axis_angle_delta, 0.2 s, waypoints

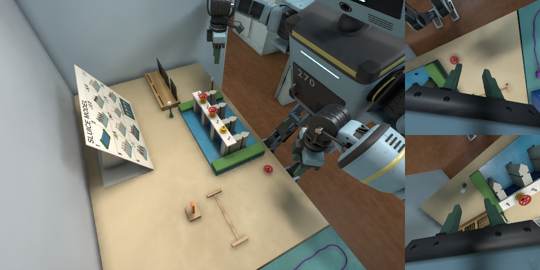R 362 -334 236, 1 0 -100, 41 91 0, 48. L 363 219 170, 0 0 -100, 59 81 0, 44. Base. Camera 789 382 757, -28 -54 -79, -90 44 1

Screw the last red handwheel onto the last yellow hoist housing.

right position: 0.0 0.0 0.0
left position: 0.0 -1.4 -1.5; rotation: -0.01 -0.01 1.00 16.8; gripper: 4.6
base: 0.0 0.0 0.0
